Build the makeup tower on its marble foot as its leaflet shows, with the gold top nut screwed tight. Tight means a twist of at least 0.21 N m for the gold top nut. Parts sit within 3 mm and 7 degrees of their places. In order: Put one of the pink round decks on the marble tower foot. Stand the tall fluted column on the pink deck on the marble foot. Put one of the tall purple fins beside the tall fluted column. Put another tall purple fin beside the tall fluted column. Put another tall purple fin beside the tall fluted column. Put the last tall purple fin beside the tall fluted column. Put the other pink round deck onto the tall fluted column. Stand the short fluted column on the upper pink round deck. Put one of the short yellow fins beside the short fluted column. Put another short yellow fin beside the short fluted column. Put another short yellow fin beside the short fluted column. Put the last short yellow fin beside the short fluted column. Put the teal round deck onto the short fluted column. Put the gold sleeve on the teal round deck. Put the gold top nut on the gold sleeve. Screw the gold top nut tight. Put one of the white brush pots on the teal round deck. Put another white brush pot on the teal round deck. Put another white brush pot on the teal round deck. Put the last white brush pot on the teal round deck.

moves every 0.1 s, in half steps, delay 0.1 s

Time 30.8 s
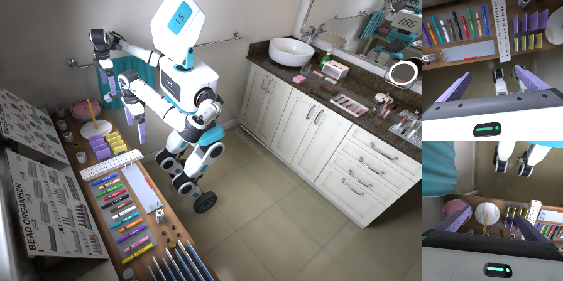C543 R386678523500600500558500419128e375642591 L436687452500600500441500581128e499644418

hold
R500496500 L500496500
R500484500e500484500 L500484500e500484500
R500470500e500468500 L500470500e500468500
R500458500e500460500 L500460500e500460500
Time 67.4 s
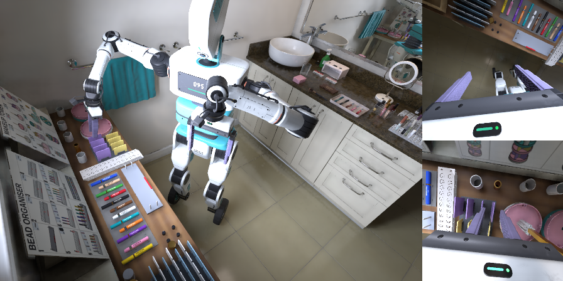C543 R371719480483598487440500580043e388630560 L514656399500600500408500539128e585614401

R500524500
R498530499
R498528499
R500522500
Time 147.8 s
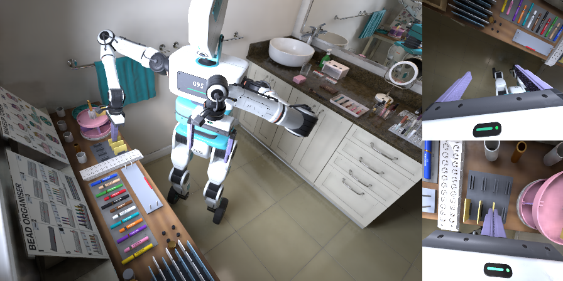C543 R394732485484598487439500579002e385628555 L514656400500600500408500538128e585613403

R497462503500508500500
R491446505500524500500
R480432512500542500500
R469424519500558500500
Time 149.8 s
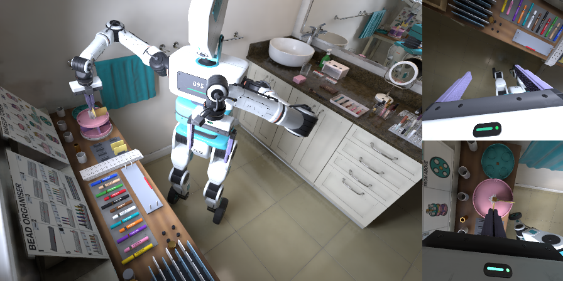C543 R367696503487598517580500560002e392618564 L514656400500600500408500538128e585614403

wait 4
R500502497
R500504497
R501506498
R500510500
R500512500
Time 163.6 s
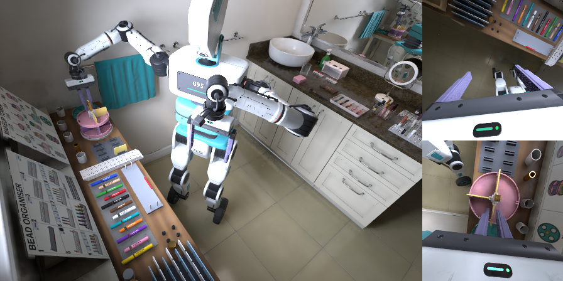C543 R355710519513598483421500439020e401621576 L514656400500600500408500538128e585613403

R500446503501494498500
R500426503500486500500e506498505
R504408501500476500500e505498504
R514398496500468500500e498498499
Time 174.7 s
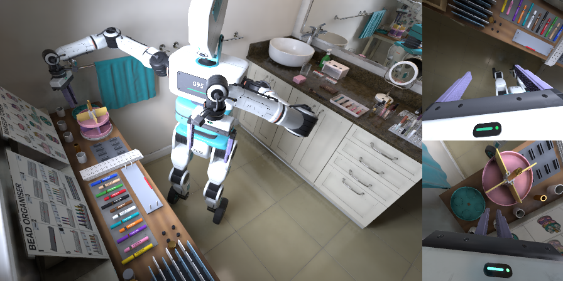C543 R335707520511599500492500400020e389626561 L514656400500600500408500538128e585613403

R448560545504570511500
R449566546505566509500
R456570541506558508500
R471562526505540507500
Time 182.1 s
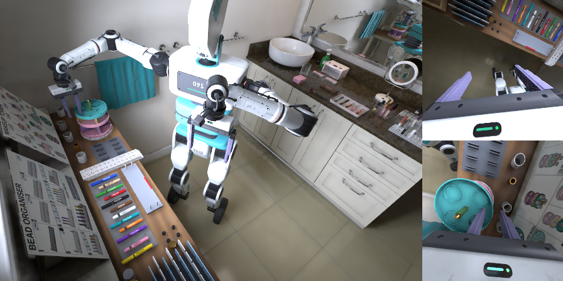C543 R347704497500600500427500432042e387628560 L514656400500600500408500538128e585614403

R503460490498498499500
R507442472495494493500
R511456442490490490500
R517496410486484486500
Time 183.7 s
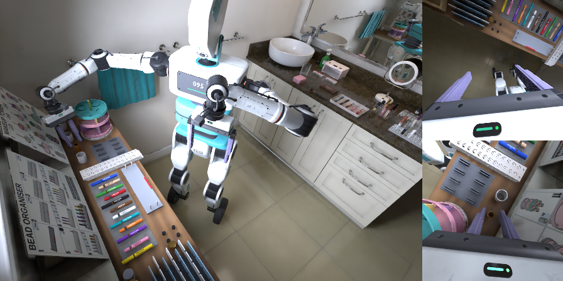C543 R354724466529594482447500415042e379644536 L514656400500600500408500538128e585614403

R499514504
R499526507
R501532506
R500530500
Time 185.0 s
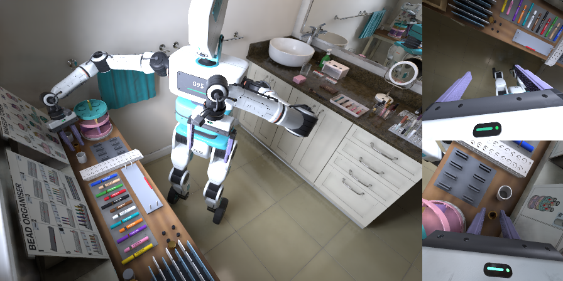C543 R354733467529594482447500415042e379646535 L514656400500600500408500538128e585614403

R500500500
R500500500500500500467
hold
R500492500
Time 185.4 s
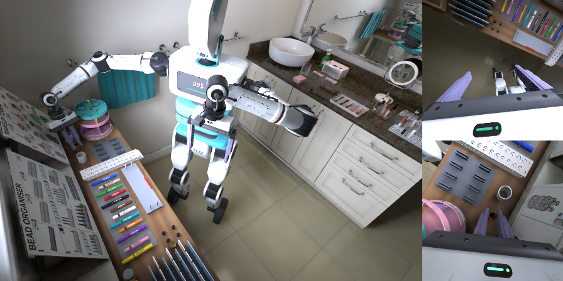C543 R354733467529594482447500415023e379646535 L514656400500600500408500538128e585614403

R500476500
R500446503
R502412507
R503392521
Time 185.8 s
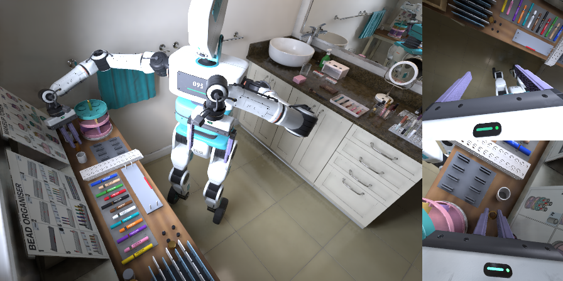C543 R354727467529594482447500415023e379644537 L514656400500600500408500538128e585614403

R508382535
R511382550
R513388563
R516396578e525466562
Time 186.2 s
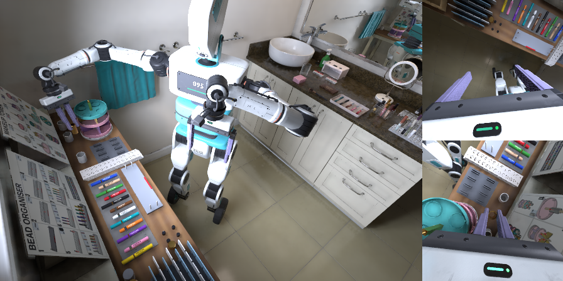C543 R355701475528594481447499415023e381635547 L514656400500600500408500538128e585614403

R519406591e532470565
R520420599e541472570
R523436604e547472569
R520462592e544476557
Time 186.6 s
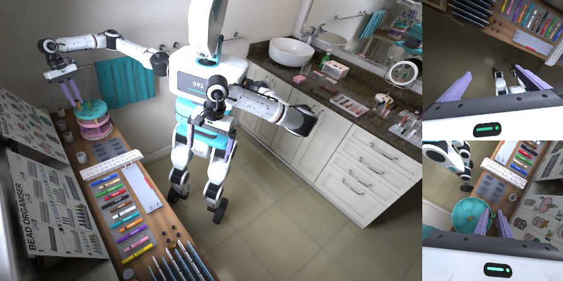C543 R359680494528594481447499416023e389628562 L514656400500600500408500538128e585613403

R514492568e534488541
R508512540e521496525
R503520515e510496510
R500518503
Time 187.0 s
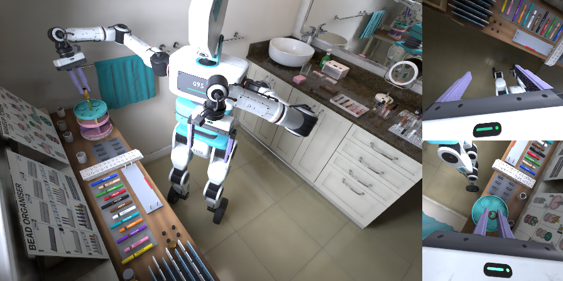C543 R362677510529594481447500415023e397624573 L514656400500600500408500538128e585613403

R500510500
R498504499
hold
hold
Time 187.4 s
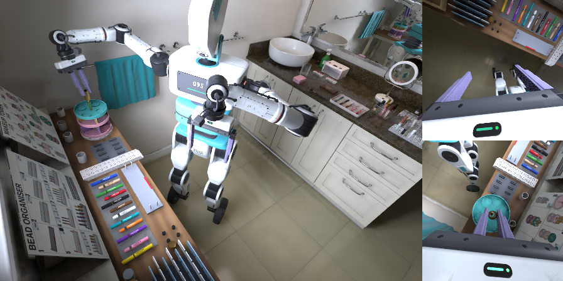C543 R362679510529594482447500415023e397624573 L514656400500600500408500538128e585613403

hold
R500508500
R500518500
R500524503
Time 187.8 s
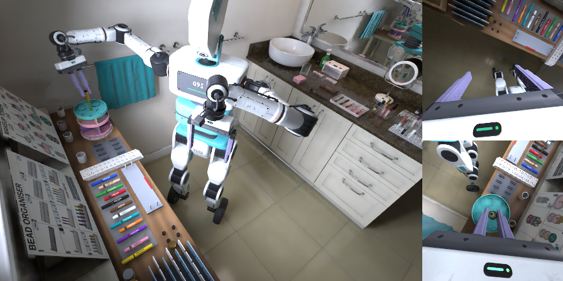C543 R362681510529594482447500415023e397624573 L514656400500600500408500538128e585613403

R502528501
R500542500
R498552499
R500546500
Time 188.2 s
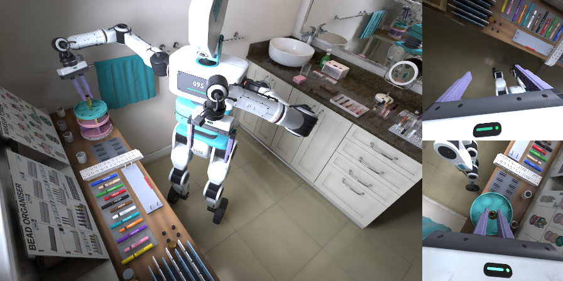C543 R362689510529594482447500415023e397624573 L514656400500600500408500538128e585613403

R500534500
R500520500
R500510500
R500504500
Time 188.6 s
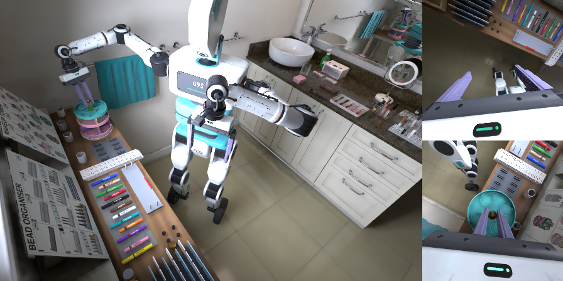C543 R362695510529594482447500415023e397624573 L514656400500600500408500538128e585613403

hold
hold
R500500500500500500524
hold
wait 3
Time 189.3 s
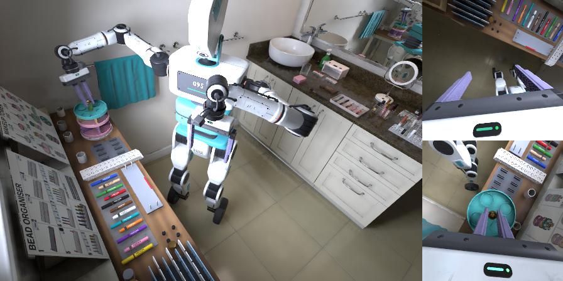C543 R362696510529594482447500415023e397624573 L514656400500600500408500538128e585613403

hold
R500492500
R500480500
R499464502503502505500
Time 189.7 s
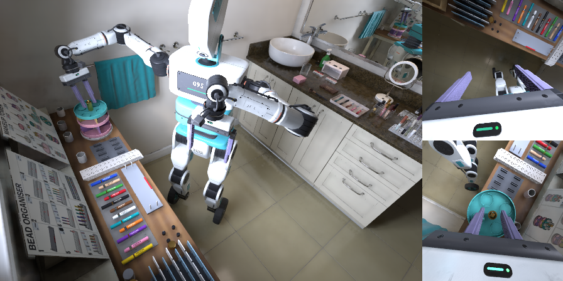C543 R362695510529594482447500415047e397624573 L514656400500600500408500538128e585613403

R496452502507504511500
R495444503515506520500e508494506
R491438505521510531500
R491448505521512531500
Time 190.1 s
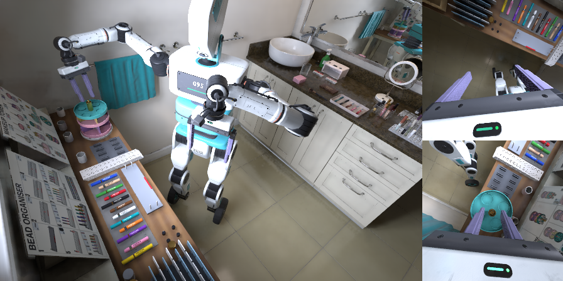C543 R361685510520597487444500417047e399623574 L514656400500600500408500538128e585614403

R493472505516508521500
R496494502510504513500
R499508502505502507500
R499510502503502503500
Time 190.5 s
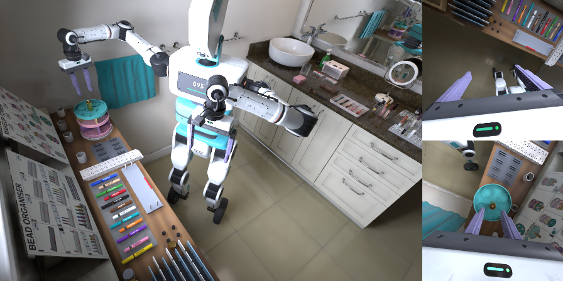C543 R360678511501600499439500421047e400620574 L514656400500600500408500538128e585614403

R500506500
hold
R500502500
hold
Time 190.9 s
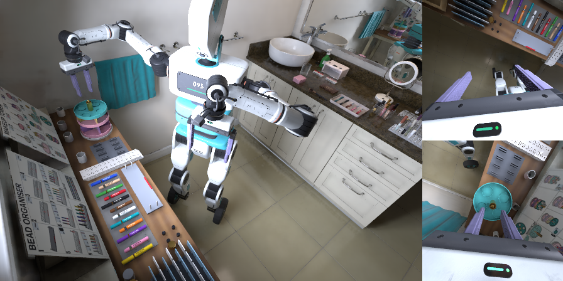C543 R360679511500600500438500421047e400620574 L514656400500600500408500538128e585614403

hold
hold
B501500503
B503500513
B506500526
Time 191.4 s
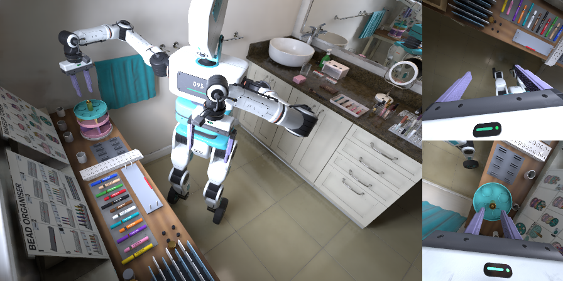C543 R360679510500600500439500421047e398620572 L515656399500600500407500538128e587614404

R501500496 B509500540
L501500498 B512501551
R500500497 L503500500 B514501560
B515501567
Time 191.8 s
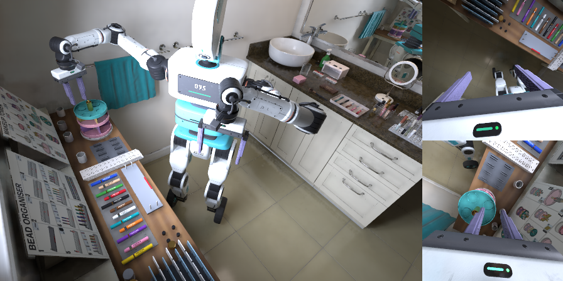C543 R360679485500600500450500413047e389620549 L529656396500600500403500525128e601614411

B516501571
R501500498 B517501572
B516501570
B515501565
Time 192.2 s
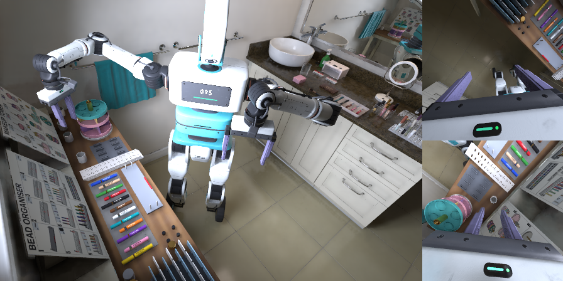C543 R365679449500600500468500405047e382620521 L548656395500600500400500506128e614614421

B513501558
B511501549
R499500502 L500500500 B509500538
R497500503 B506500525
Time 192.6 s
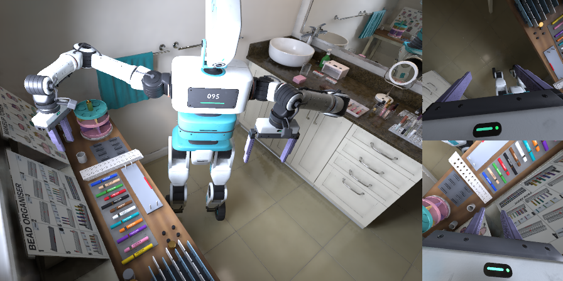C543 R378679417500600501486501401047e380620491 L567656397500600500401500488128e627614435

L497500500 B502500511
R497500503 L497500500
hold
hold
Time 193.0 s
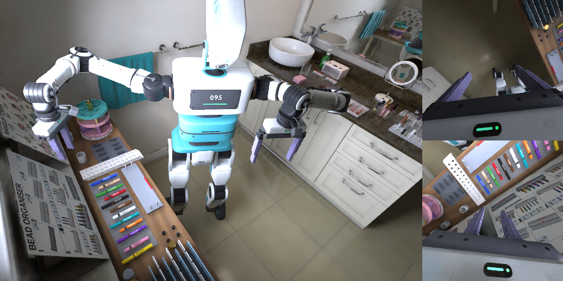C543 R381679410500600500490500400047e381620484 L572656398500600500401500483128e630614439

hold
hold
hold
R514502493500502500495
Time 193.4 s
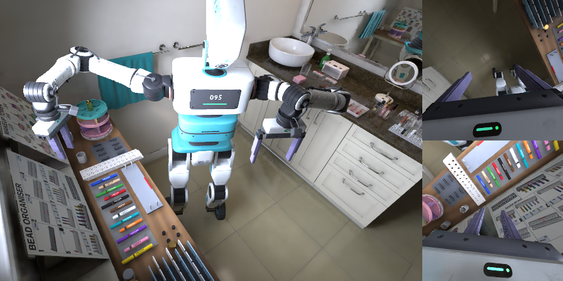C543 R381679410500600500490500400047e381620484 L571656398500600500401500483128e629614439

R530504483500504500500
R554512469500508500500
R578520458500512500505
R594526448500516500500
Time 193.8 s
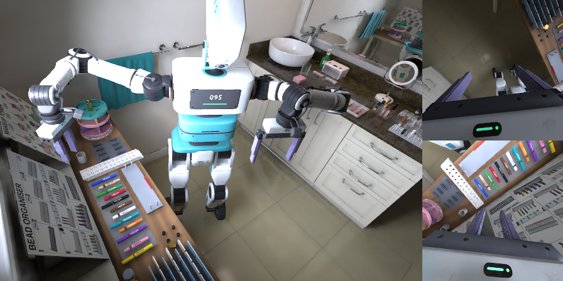C543 R388681406500600500487500401042e380621480 L571656398500600500401500483128e629614439

R603532444500520500500
R604536443500522500500
R604536443498524499500
R605538444498526499500
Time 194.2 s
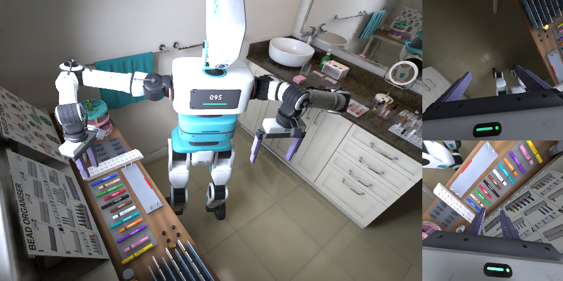C543 R410688394500600501472501404042e379629461 L571656398500600500401500483128e629614439

R604538443498528499500
R604540443498530499500e542560395
R604540443500530500500e551554400
R604540443500528500500
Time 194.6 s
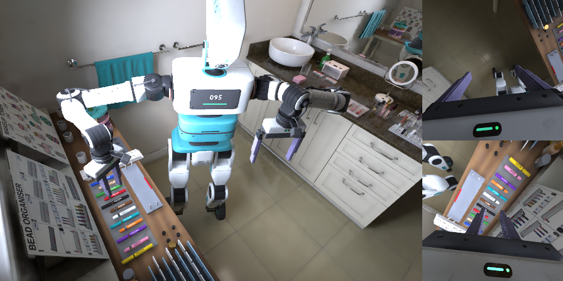C543 R436697380500600501450501413042e389646431 L571656398500600500401500483128e629614439

R603542444498528499500
R601544443497526500500
R601546443497526500500
R603546444498524499500
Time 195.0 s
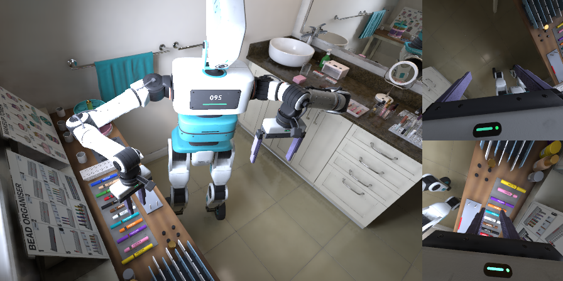C543 R456706369500600501435500424042e401654417 L571656398500600500401500483128e629614439

R600548445498522499500
R592552448497518500500
R578554455497514500500
R551550469497510497500
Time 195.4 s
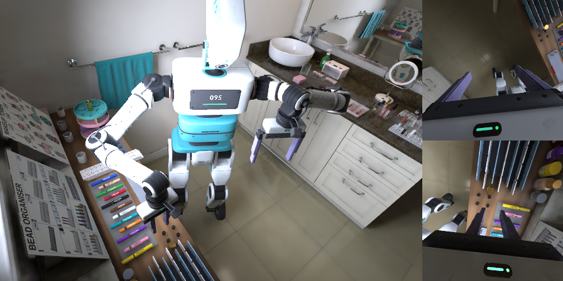C543 R478716357499600501423500436042e422660404 L571656398500600500401500483128e629614439

R524546483497506497500
R507534495
R501520498
R498512499
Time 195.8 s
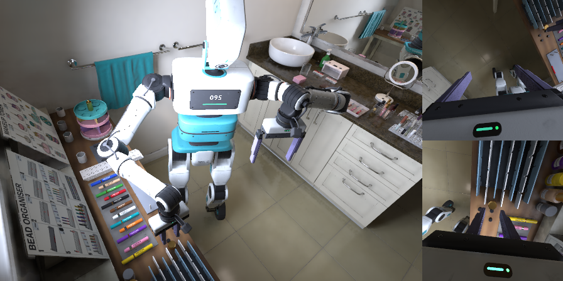C543 R486726353500600500420500440042e429664402 L571656398500600500401500483128e629614439

R497508500
hold
hold
hold
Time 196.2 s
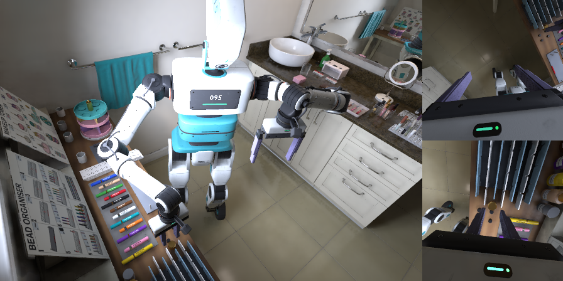C543 R486728353500600500420500440042e429665402 L571656398500600500401500483128e629614439

R500516503
R502534504
R500544503
R500546500
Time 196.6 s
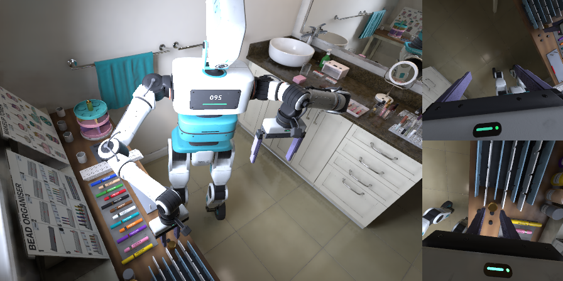C543 R486733353500600500420500440042e429666403 L571656398500600500401500483128e629614439

R502534501
R500520500
hold
R500502500
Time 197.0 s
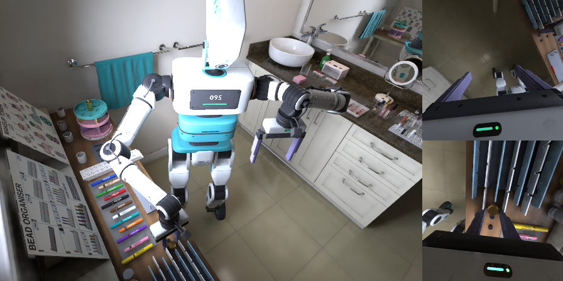C543 R486739353500600500420500440042e430669404 L571656398500600500401500483128e629614439

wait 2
R500500500500500500460
R500500500500500500460
R500500500500500500460
R500500500500500500466
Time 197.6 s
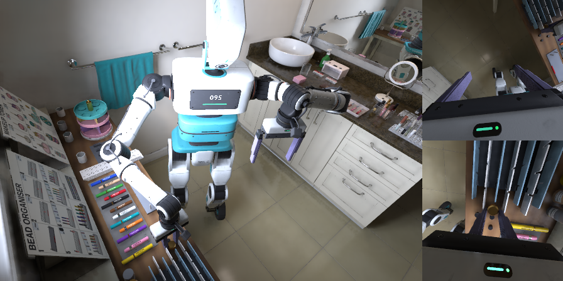C543 R486739353500600500420500440031e430669404 L571656398500600500401500483128e629614439

hold
hold
R500490500
R500476500
R496460502500504500500
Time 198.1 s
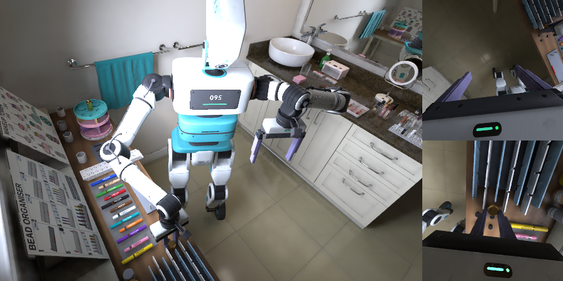C543 R486738353500600500420500440031e430669404 L571656398500600500401500483128e629614439

R488448505500510500500
R468436517502522501500
R439428533502538501500
R419428545501554498500
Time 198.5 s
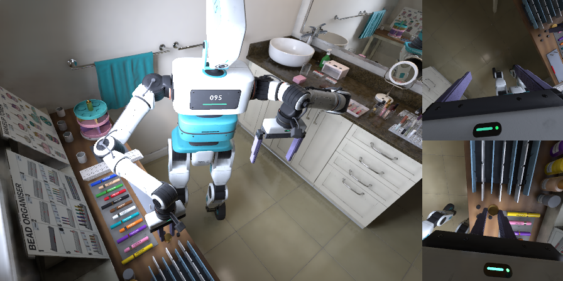C543 R480725356500600499413500451031e425665404 L572656398500600500401500483128e629614439

R410430550503564500500
R408432549504570501500
R412434547502574501500e425458550
R415440547502576501500e428450552
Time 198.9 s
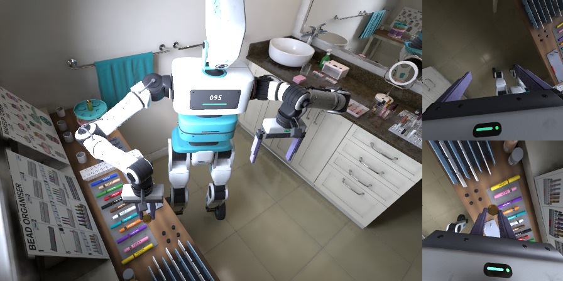C543 R461710366500600499400500499031e407659413 L571656398500600500401500483128e629614439

R419442545503576500500
R420444543503574500500
R422448542503574500500
R422450542503576500500
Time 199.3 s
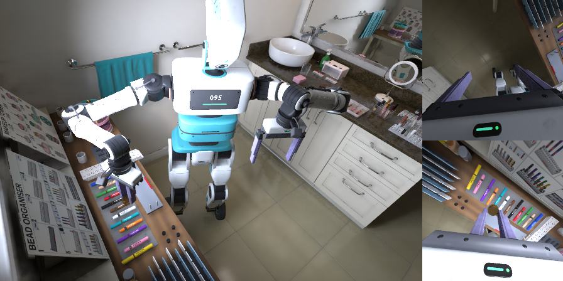C543 R441695377500600499420501559031e390647430 L571656398500600500401500483128e629614439

R422448542502576501500
R420448543502574501500
R420450543502574501500
R416450545501574498500
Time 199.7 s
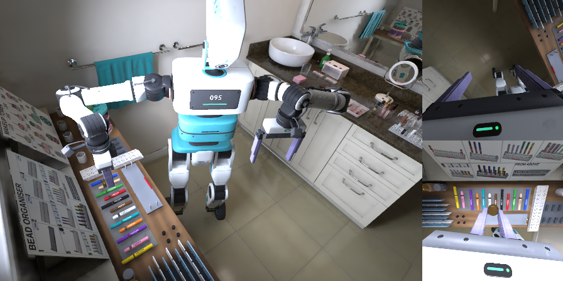C543 R425685386500600499459500591031e383640442 L571656398500600500401500483128e629614439

R412450547500574500500
R407450550502574501500
R402454554502572501500
R399462554502566501500
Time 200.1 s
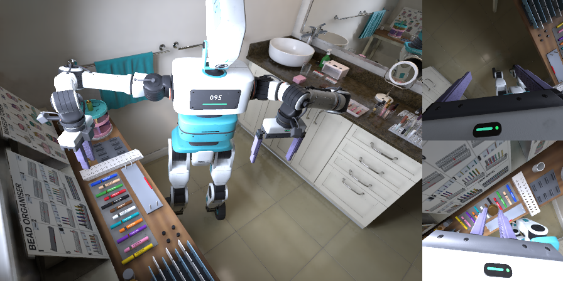C543 R405674397500600500516500599031e379629461 L571656398500600500401500483128e629614439

R399476554502556501500
R416498545500542500500e514460568
R447522529500528500500e512474546
R474532512502514501500
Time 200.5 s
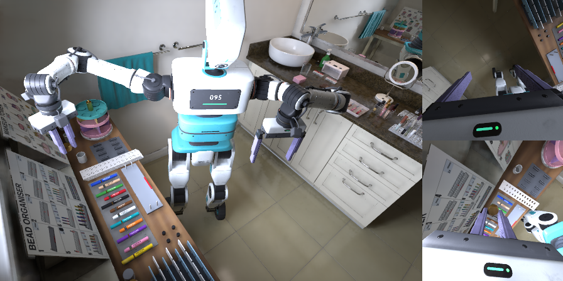C543 R385671407501600500552500585031e380619480 L571656398500600500401500483128e629614439

R492526504
R499516502
R500508500
hold
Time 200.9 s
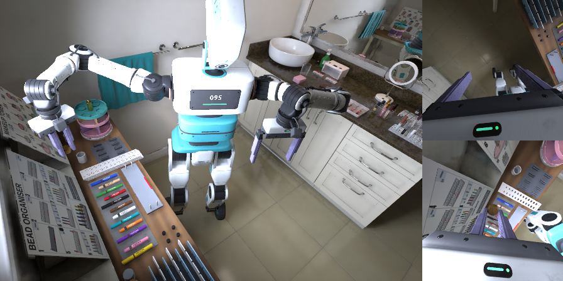C543 R383676408500600500555500583031e381618483 L571656398500600500401500483128e629614439

R501502498
hold
R500500500
hold
B499500497
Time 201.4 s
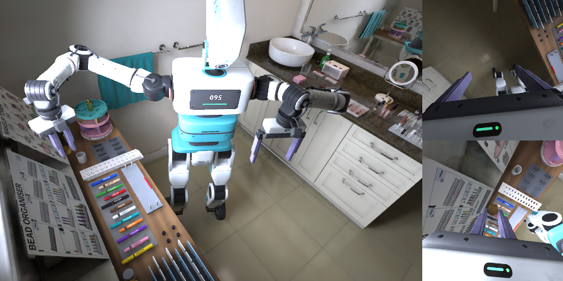C543 R383677408500600500555500583031e381618483 L571656398500600500401500483128e629614439

B497500487
B494500473
R497500503 B491500460
L497500500 B488501449
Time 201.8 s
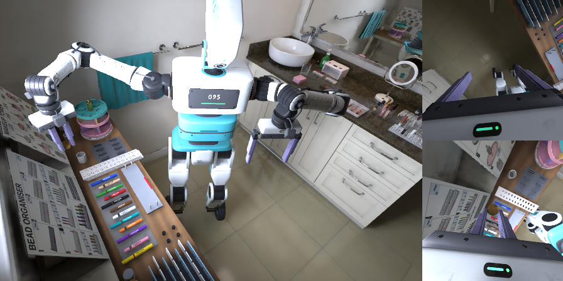C543 R379677417500600501560500580031e381618489 L566656397500600500401500489128e627614435

B486501440
R500498503500502500500 B485501433
B484501429
R499500502 B483501428
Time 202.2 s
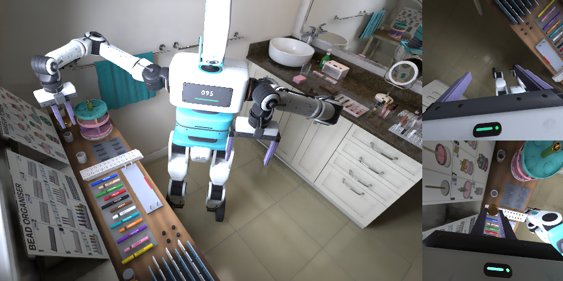C543 R365677457500600500577500564031e384617529 L543656395500600500401500511128e610614418

B484501430
L500498500 B485501435
B487501442
B489501451
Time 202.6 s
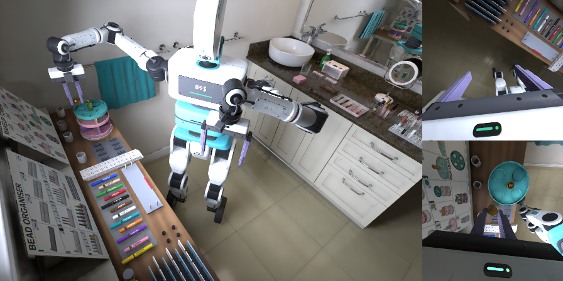C543 R361677490500600500587500549031e391617554 L524656397500600500404500529128e596614409

R501500498 B491500462
L503502500 B494500475
R500500497 B498500489
R499498494502498501500
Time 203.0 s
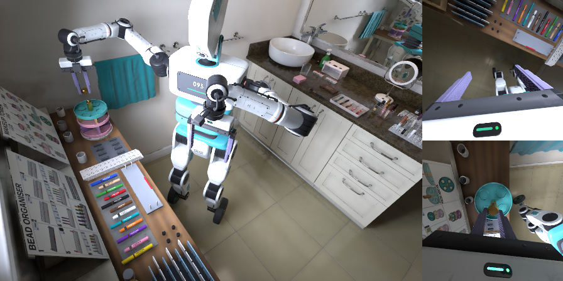C543 R361677510500600500592500540031e399618573 L514656400500600500408500539128e585614403

hold
R500500500500500500500
hold
hold
